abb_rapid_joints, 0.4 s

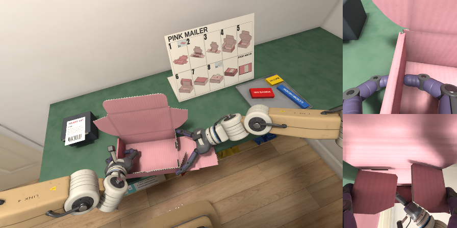R joints 48 41 -83 87 -25 11 -48, 394 -90 40, 17 81 -56, -98 20 0, 126, tips 0 -82 141, 0 81 142. L joints 66 14 -117 90 -21 -68 -134, 470 109 15, 75 -2 -66, -2 -100 1, 10, tips 0 13 129, 0 -13 132. Torso joints 554. Base. Camera 179 -48 610, 55 -12 -83, -31 -95 -7
T_ROB_R: MoveAbsJ [48.1,41.2,-82.9,87.4,-24.8,11.1,-48.1], vmax, fine, tool0;
T_ROB_R: g_MoveTo 126.1;
T_ROB_R: Set_thumb [0.0,-82.3,141.5];
T_ROB_R: Set_index [0.0,81.4,142.2];
T_ROB_L: MoveAbsJ [65.7,13.9,-117.0,90.5,-21.2,-68.4,-133.9], vmax, fine, tool0;
T_ROB_L: g_MoveTo 9.9;
T_ROB_L: Set_thumb [0.0,13.0,129.1];
T_ROB_L: Set_index [0.0,-13.5,131.9];
Set_torso [553.6];
Set_base [0.0,0.0,0.0];

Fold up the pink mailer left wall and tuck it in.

T_ROB_R: g_MoveTo 119.4;
T_ROB_R: Set_thumb [0.0,-55.3,149.4];
T_ROB_R: Set_index [0.0,34.9,151.0];
T_ROB_L: MoveAbsJ [66.1,13.7,-118.0,90.5,-20.2,-68.4,-133.7], vmax, fine, tool0;
T_ROB_L: g_MoveTo 8.1;
T_ROB_L: Set_thumb [0.0,13.0,130.1];
T_ROB_L: Set_index [0.0,-11.8,129.9];
